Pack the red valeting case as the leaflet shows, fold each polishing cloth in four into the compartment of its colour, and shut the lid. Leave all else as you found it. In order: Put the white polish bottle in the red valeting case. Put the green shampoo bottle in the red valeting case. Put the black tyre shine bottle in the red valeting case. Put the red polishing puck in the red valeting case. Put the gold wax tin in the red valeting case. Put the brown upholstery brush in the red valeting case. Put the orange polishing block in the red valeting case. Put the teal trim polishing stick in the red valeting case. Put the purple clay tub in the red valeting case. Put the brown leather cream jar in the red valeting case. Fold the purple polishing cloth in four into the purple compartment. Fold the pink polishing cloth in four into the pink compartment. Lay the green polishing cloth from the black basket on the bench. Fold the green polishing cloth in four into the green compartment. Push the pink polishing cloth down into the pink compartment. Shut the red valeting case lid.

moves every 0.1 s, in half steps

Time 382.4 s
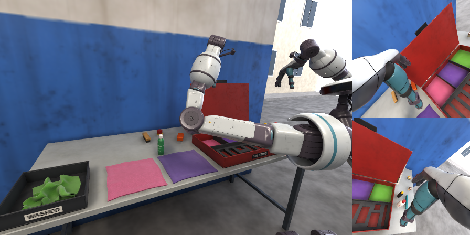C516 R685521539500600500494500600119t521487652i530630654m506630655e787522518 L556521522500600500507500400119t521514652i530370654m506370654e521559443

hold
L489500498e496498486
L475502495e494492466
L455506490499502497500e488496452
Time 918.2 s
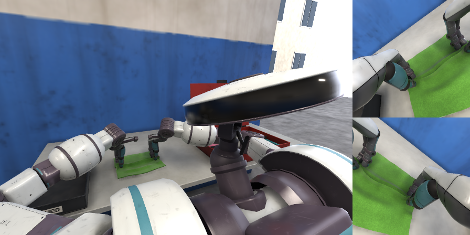C516 R469628481497600501448498586005t521541654i530566655m506566655e599589451 L425628459502600502538501408004t522458654i530434656m506434655e378593333

Ri500494499m500495500 Li500504499m500506500
Rt501508498i500497499m500499499 Lt500492498i500505498m500501499
Rt501515496i499494497m500498498 Lt501485496i499508497m500502498
Rt502521494i499491496m500497497 Lt501479494i499512495m500503497
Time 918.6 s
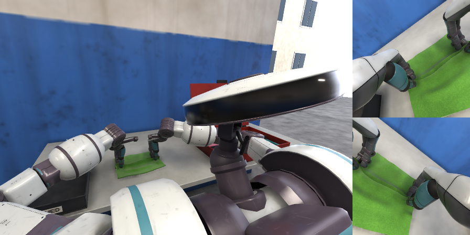C516 R469628481497600501448498586004t521541654i530565655m506565654e599589451 L425628459502600502538501408002t522458654i530436655m506436654e378593333

Lt501478493i499514495m500505497
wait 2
Lm501504498
hold
R501506503
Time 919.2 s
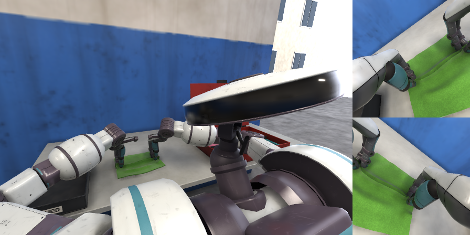C516 R469628481497600500448498586003t521542654i529565655m505565654e599589451 L425628459502600502538501408000t522457654i531437655m506437654e378593333

R501504503 L498506499
R499502502 L498502499
R500500500 L499500502
R500496500 L499496502
R500490500 L500492500
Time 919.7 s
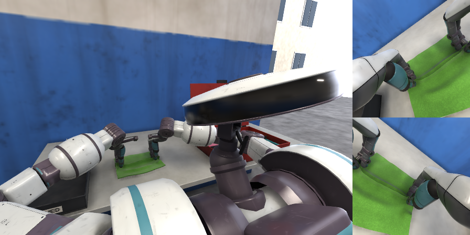C516 R469628481497600500448498586003t521542654i529565655m505565654e599589451 L424628459502600502538501408000t522457654i531437655m506437654e378593333

R500484500 L500486500
R501476498 L502478497
R509464489 L509464489
R518452476 L517452478
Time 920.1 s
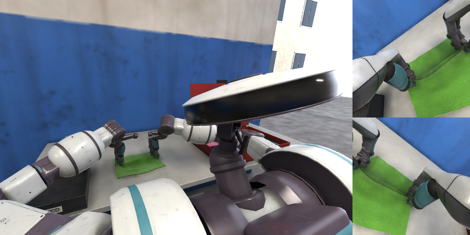C516 R469624481498600500448498586003t521542654i529565655m505565654e599587451 L425624458502600502538501408000t521457654i531437655m506437654e378591333

R528442463500502500500e522468501 L526440467e493470496
R534436453e525464501 L532436456
R539440444498502499500e529470498 L537440447498502499500
R544450440e530476496 L542450443
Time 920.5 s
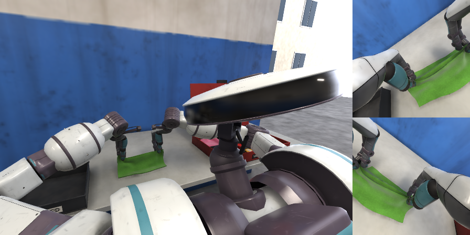C516 R475612472497600501449498586003t521542654i529565655m505565654e605581451 L430612451501600502538502408000t521457654i531437655m506437654e376585331

R545458438497502498500e533478496 L546458441498502499500
R548462436497504498500e533480496 L548462440498504499500
R548466433e533482496 L550466437
R549472434497502498500e534486494 L551474435497502498500
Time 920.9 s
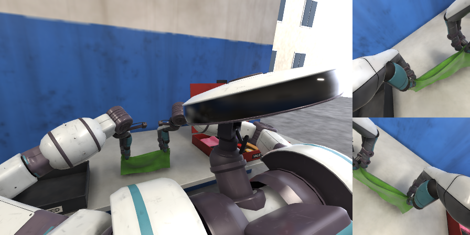C516 R486602457497600500451498587003t521542654i529565655m505565654e612577450 L442602436502600502536501407000t521457654i531437655m506437654e374582329

R547480437497502498500e530488492 L548480440497502498500
R542486443e527490493 L543484449
R533494454498502499500e519494495 L533492459
R522498469e513496498 L521498471498502499500
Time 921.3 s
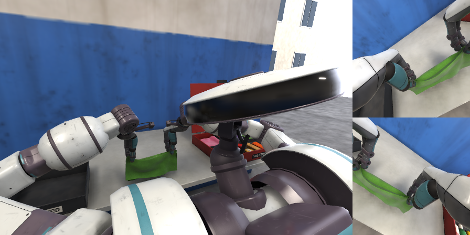C516 R495599445497600499453499588003t521542654i529565655m505565654e619575448 L451598425503600502535501407000t521457654i531437655m506437654e374579328

R511500485 L511500485
hold
hold
R500500500498500499500
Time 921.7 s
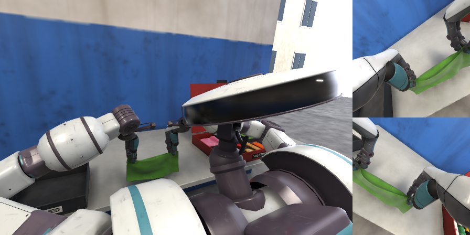C516 R497599443497600499453500588003t521542654i529565655m505565654e619575448 L452598423503600501535500406000t521457654i531437655m506437654e374579327

hold
hold
hold
hold
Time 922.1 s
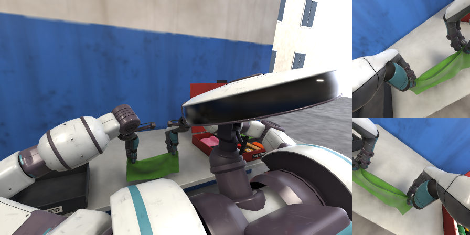C516 R497598443497600498453500588003t521542654i529565655m505565654e619575448 L452598423503600501535500406000t521457654i531437655m506437654e374579328

hold
R497506505 L498506503
R494512510 L495512509
R493518517 L493518517
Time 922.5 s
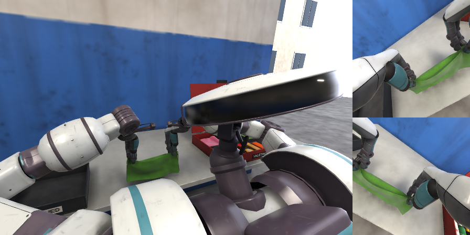C516 R496600444497600498453500588003t521542654i529565655m505565654e619575448 L452599424503600501535500406000t521457654i531437655m506437654e374580327

R490522522 L492522523
R489524528 L488524530
R486524533498500499500 L486524533498500499500
R484520537 L484522537
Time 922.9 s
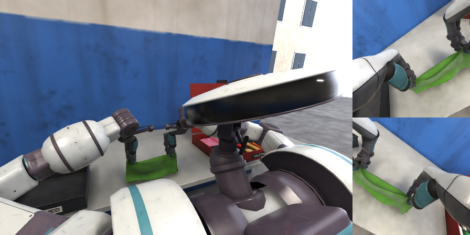C516 R494604450498600498453501588003t521542654i529565655m505565654e618578448 L449604430503600500535499406000t521457654i531437655m506437654e375583329

R483518538497500501500 L483518538497500498500
R485518538496500500500e493504500 L481518537497500498500
R485520538497500498500e490502501 L482518536496500500500
R485520535497500498500e487506502 L485520535496500500500
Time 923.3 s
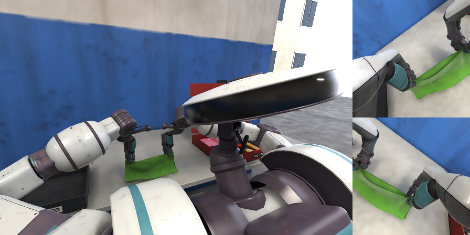C516 R490608458499600495453504588003t521542654i529565655m505565654e616579449 L445608437505600497535495406000t521457654i531437655m506437654e376585332

R485524535494500499500e486510504 L485524535495500497500
R485526535494500499500 L485528535495500497500e505508515
R485526535495500497500 L486528533495500497500
R486526533493500496500 L486524533495500497500
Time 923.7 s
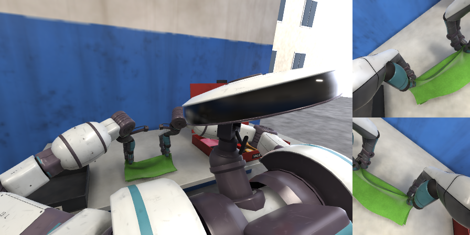C516 R487614465501600490453509588003t521542654i529565655m505565654e613581450 L442614445507599492534491407000t521457654i531437655m506437654e378586336

R486528533492500498500 L484528532493500496500
R485528535492500498500m501496499 L484528532491500495500
R486528533490500497500 L484530532490500497500
R484528532491502495500 L486528533490500497500
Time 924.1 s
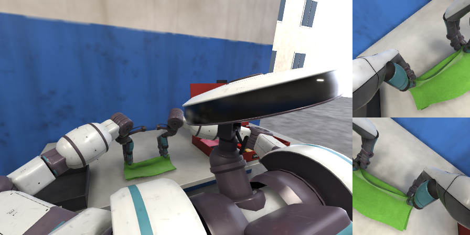C516 R484620472504598483453517587003t521542654i529565655m506565654e608584450 L439620451510598486534483407000t521457654i531438655m506437654e380589341

R484528532491500495500 L484526532493500496500
R487524531492500498500 L484522532493500496500
R488522530494500499500 L485520530495500497500
R489516528497500498500e480498502 L489516528496500500500e510496519
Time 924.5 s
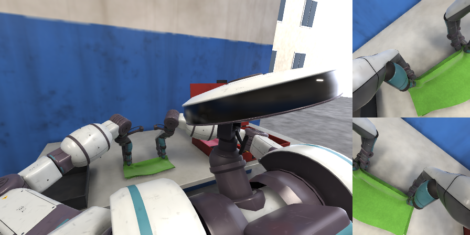C516 R481625478506597477454523586003t521542654i529565655m506565654e603586451 L436625458513597480533477409000t521457654i531438655m506437653e383590346

R489512524497500498500 L489512524496500500500
R492506518 L490508517
R496506511498500499500 L494508510498500499500
R499502506 L499504506
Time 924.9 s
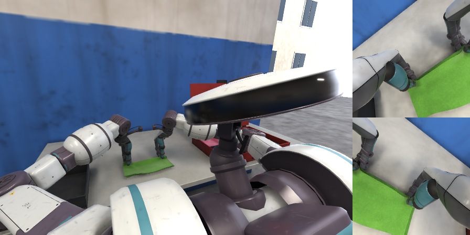C516 R479627482508596475454526585003t521542654i529565655m506565654e600586451 L434627462513596477533474409000t521457654i531438655m506437654e385590348

hold
hold
hold
Rt502515496i500494498m500499499 Lt501483494i499508496m500501499
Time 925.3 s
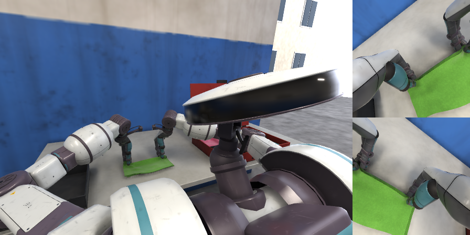C516 R479627482508597475454526585003t521542654i529565655m506565654e600586451 L434627462513596477533474409000t521457654i531438655m506437653e385590349

Rt501500499i500509501m500512501 Lt501499498i499491501m500487501
R499500502t500484500i500523501m500520501 L499500502t500518500i499472502m500475502
Rt500478500i500527501m500525501 Lt500525500i499473500m500471501
Rt500478500i500519500m500517500 Lt500524500i500478499m500480500
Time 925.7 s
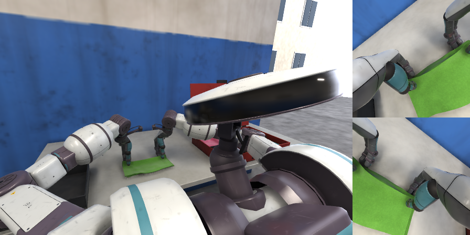C516 R479627483508596475454526585032t521530654i530584656m506583655e599586451 L434627462513596477533474409033t522469654i530416657m506415655e385590349

Rt500489499i500513498m500514499 Lt500511499i500487498m500488499
Lt500503500i500493499
Ri500505499 Lm500498500
Ri500502500m500501500
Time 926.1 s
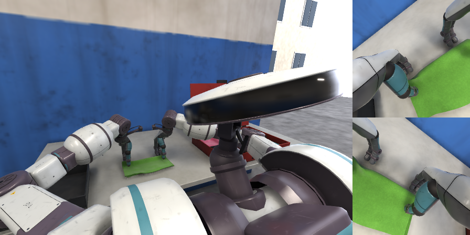C516 R479627483508596475454526585056t521520653i530596654m506596654e599586451 L434627462513596477533474409057t521481653i530404655m506404654e385590349

hold
hold
R498500503 L498500503
R497500505 L499498506
R496498507 L498498508
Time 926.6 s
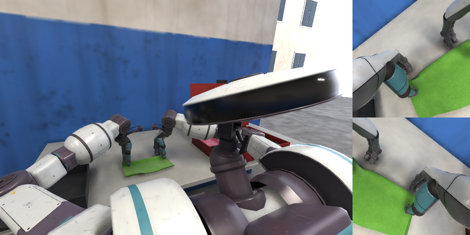C516 R479627483508596475454526585057t521519653i530597654m506596654e599586451 L434627463513596477533474409056t521481653i530404654m506404654e385590349

R498494508 L498494508
R498488508 L496488507
R500478507500496500500 L495476501500504500500
R507464508501486503500 L491464492503514499500
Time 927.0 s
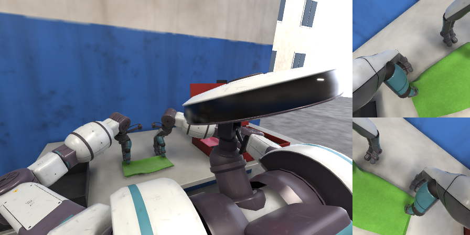C516 R478624485508596475453526585057t521519653i530597654m506596654e598585452 L433624464513596477532474409056t521481653i530404654m506404654e386589350

R511454509501476505500 L489454482507524500500
R510450506503470506500e521480500 L492450477507530500500
R505456503503466506500e519482499 L500458477507534500500
R503472499502464508500 L506472478507536500500
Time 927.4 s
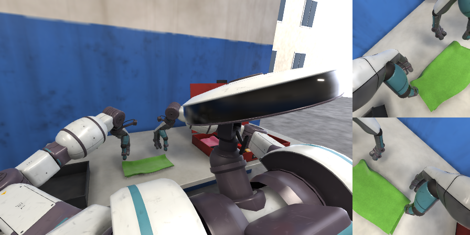C516 R480614486509597479436522573057t521519653i530597654m506596654e602581452 L432614460508598480513479403056t521481653i530404654m506404654e382586345

R499486497500464507500 L513484477507536500500
R499490495501466505500 L517490478507536500500e488498477
R495488493502466508500 L521488475507536500500
R493490489502464508500 L525488473507536500500
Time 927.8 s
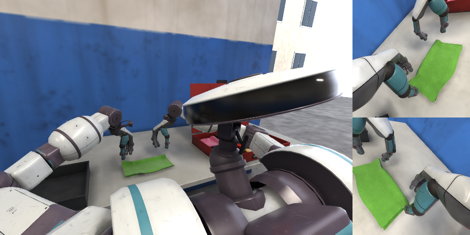C516 R480612485509598483418517554057t521519653i530597654m506596654e603582451 L435612455503599484486484402056t521481653i530404654m506404654e380586340

R492490486500464507500 L527490474508534498500
R490492485501466505500 L528494475505534499500
R487496486503466506500e496504500 L530496476505536499500
R487496486502466508500 L532496477505536499500
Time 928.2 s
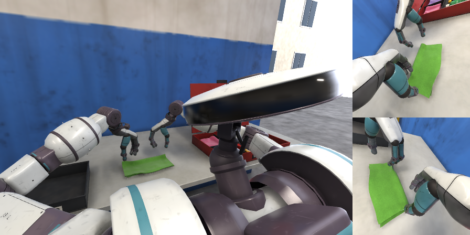C516 R478610482508599487406512531057t521519653i530597654m506596654e603584451 L441610450499599489461490408056t521481653i530404654m506404654e379588337

R488494484500464507500 L531496478507536500500
R487498483501464505500 L531496483507536500500
R484500484501466505500 L529498489507534500500
R480502482501466505500 L530502492505534499500
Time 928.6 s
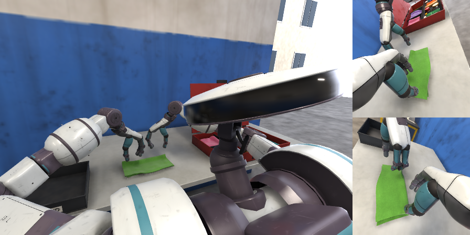C516 R475609479506599491400507506057t521519653i530597654m506596654e599586451 L447609447497600496439495421056t521481653i530404654m506404654e379590337

R474504481502466508500 L537508496505536499500e508508514
R466510476502464508500 L543512502507536500500
R460516473501466505500 L547514506507534500500
R458518473501468505500e455510502 L546518508505532499500
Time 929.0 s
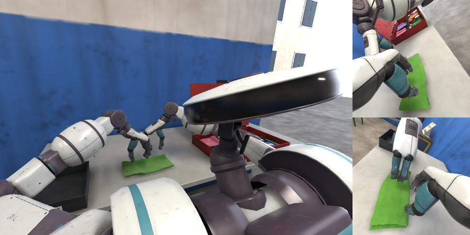C516 R469611475503600494401502483057t521519653i530597654m506596654e592590451 L455610446497600501422498437056t521481653i530404654m506404654e381592341

R458518476501472505500 L545520510505528499500
R463516481502476504500 L540518511505524499500
R469512482501482503500 L532512509504520500500
R476510486501486503500 L524510507503514499500
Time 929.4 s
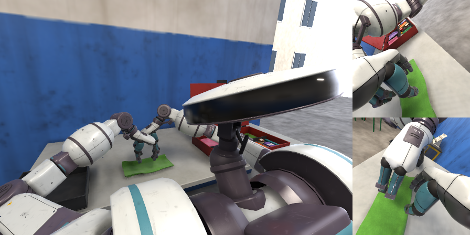C516 R460614470501600495407499463057t521519653i530597654m506596654e584592451 L464614449498600506410501456056t521481653i530404654m506404654e385596347

R486508492501492503500 L515506506501508498500
L505504503500504500500
R500500500500500500500
hold
